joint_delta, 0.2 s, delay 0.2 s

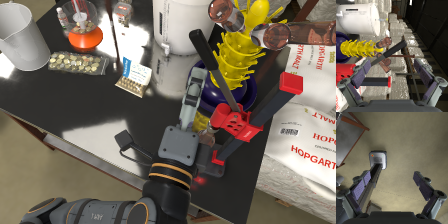R joints 4 145 111 144 -77 12, 403 -338 555, 0 0 -100, 0 -100 0, 106. L joints 13 25 133 -42 -83 -47, 508 441 561, 60 80 0, -4 3 100, 106. Torso joints 945. Camera 361 259 896, 22 41 -88, 94 -35 7

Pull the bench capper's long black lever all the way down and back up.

done
